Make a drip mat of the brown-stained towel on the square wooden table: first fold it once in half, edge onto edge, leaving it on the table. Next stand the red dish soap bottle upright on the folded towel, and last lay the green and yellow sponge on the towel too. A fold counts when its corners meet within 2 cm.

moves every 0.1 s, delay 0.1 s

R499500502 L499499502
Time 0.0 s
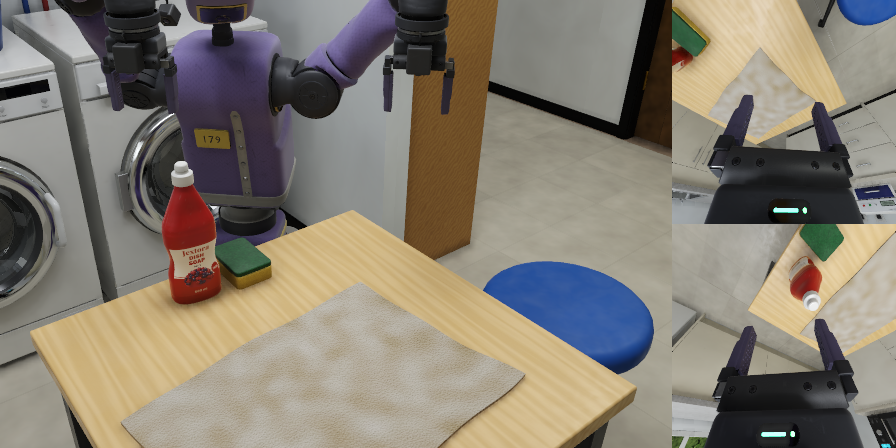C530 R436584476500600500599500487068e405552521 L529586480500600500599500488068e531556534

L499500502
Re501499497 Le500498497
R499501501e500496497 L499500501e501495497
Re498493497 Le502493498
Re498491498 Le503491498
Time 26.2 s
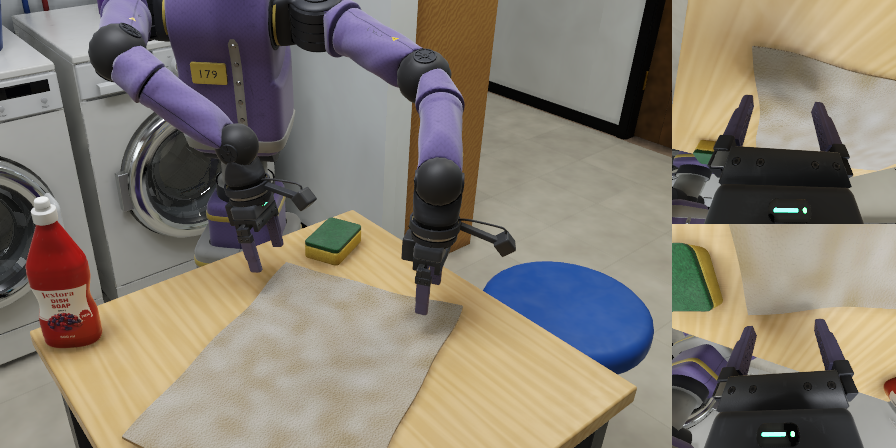C530 R474647478520598493465500406068e421571502 L535649456500600501465500406068e534582509

hold
R507504499500501500500e507514502 L500506499499504500500
R515510496500502500500e516525504 L502513496499506500500
R518513495499502500500e520527507 L502513496500504500500
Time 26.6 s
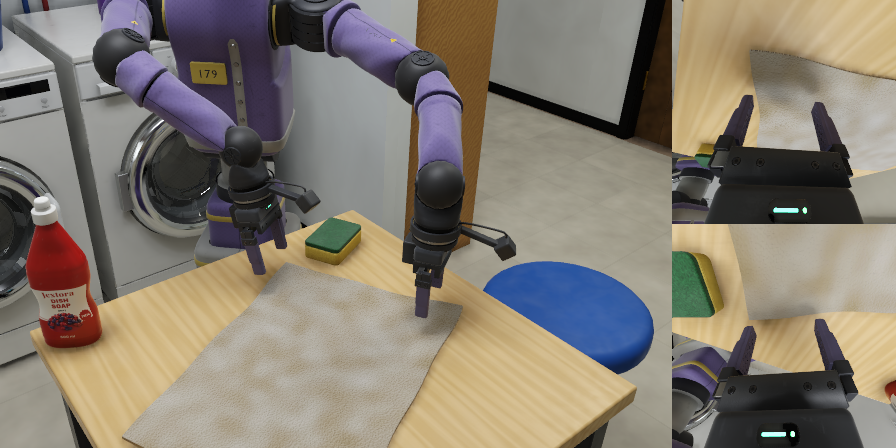C530 R478649477519598493464500407068e424576503 L536652454499600500461500408068e532584508

R517512496499502500500e523526508 L500511499500503499500
R512511498 L499509502
R506509500 L499508503
R501508501 L498504503
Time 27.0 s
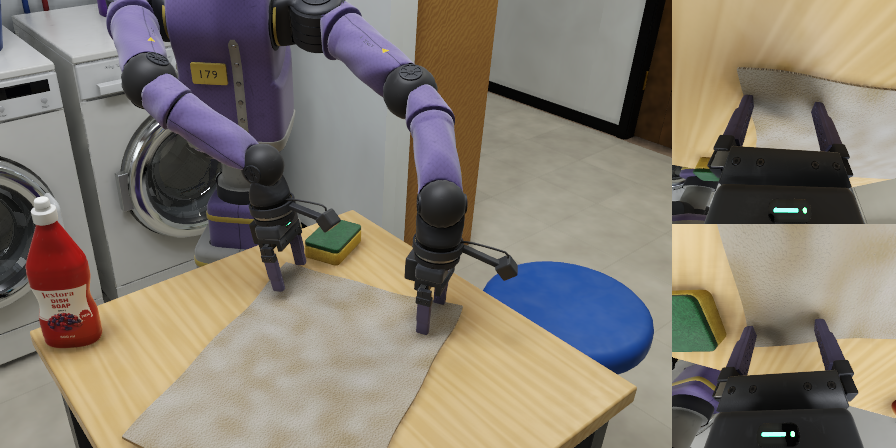C530 R484654475519598492462500407068e431584506 L536657453500600500458500409068e528588506

R499508502 L498501503
R499505502
hold
hold
R499501501500501500490 L498501503500500500490
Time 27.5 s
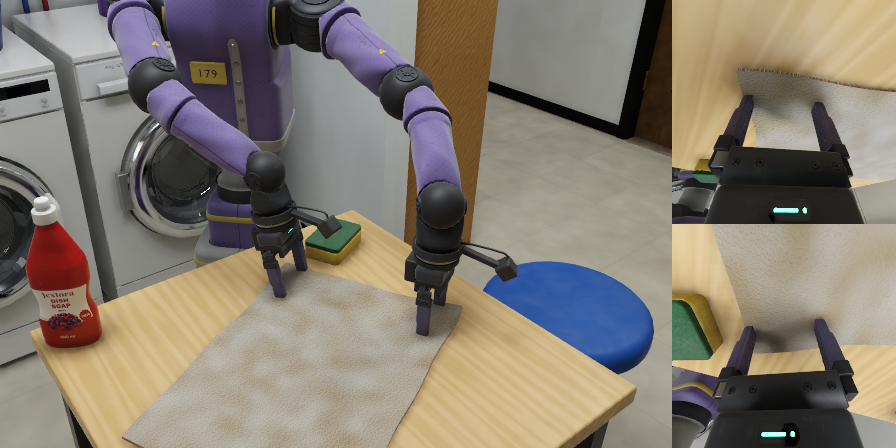C530 R484656475519598492462499407068e432586507 L536657453500600500458500409068e528588505

hold
hold
R499501502500500500497
R499501502500500500490
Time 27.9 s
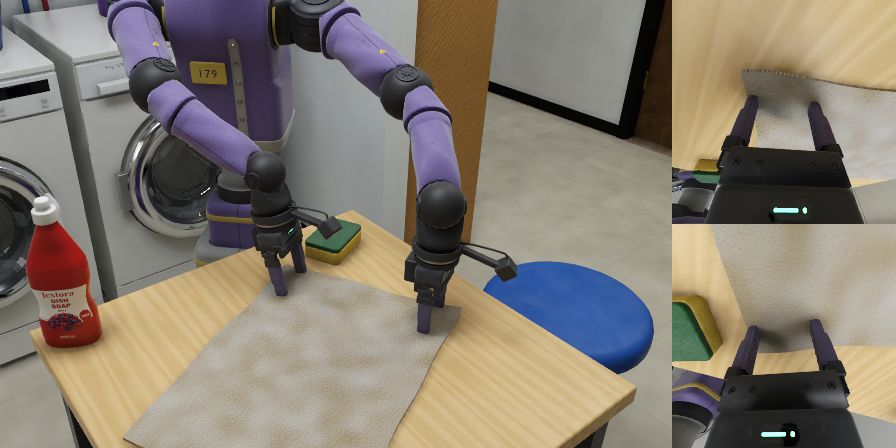C530 R484656475519598492461500408056e432586507 L536657453500600500458500409059e528588505

hold
R498501502500500500509
R498501502500500500496 L498501503501500500490
L498501503501500500490
